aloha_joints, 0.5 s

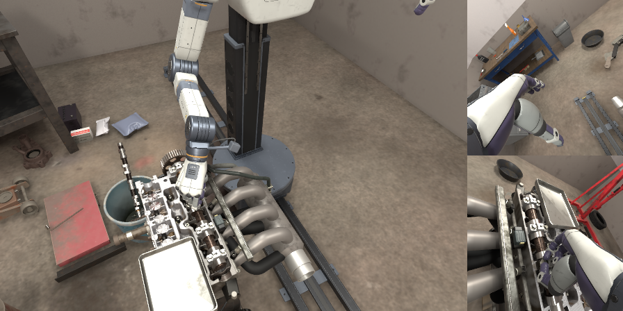R joints -11 17 14 101 -2 -63 36, 433 -443 739, 1 1 -100, 75 -66 0, 0, tips 17 35 106, 19 56 108, 7 43 66, -10 41 58, -21 40 53. L joints 88 3 -49 77 40 -110 50, 625 -12 1258, 0 0 -100, -100 0 0, 96, tips 15 12 123, 21 -106 124, 4 -106 125, -13 -107 122, -28 -104 102. Torso joints 751. Base. Camera 920 -563 1474, -61 29 -74, 44 90 -1
[1.539, 0.053, -0.851, 1.343, 0.702, -1.913, 0.870, 1.00, 0.015, 0.012, 0.123, 0.021, -0.106, 0.124, 0.004, -0.106, 0.125, -0.013, -0.107, 0.122, -0.028, -0.104, 0.102, -0.188, 0.288, 0.242, 1.769, -0.029, -1.095, 0.622, 0.00, 0.017, 0.035, 0.106, 0.019, 0.056, 0.108, 0.007, 0.043, 0.066, -0.010, 0.041, 0.058, -0.021, 0.040, 0.053, 0.751, 0.000, 0.000, 0.000]

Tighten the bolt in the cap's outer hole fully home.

[1.540, 0.052, -0.852, 1.342, 0.701, -1.913, 0.870, 1.00, 0.015, 0.012, 0.123, 0.021, -0.106, 0.124, 0.004, -0.106, 0.125, -0.013, -0.107, 0.122, -0.028, -0.104, 0.102, -0.159, 0.231, 0.256, 1.763, -0.137, -1.146, 0.702, 0.00, 0.019, 0.041, 0.103, 0.019, 0.051, 0.105, 0.007, 0.044, 0.063, -0.011, 0.042, 0.056, -0.022, 0.042, 0.050, 0.751, 0.000, 0.000, -0.001]
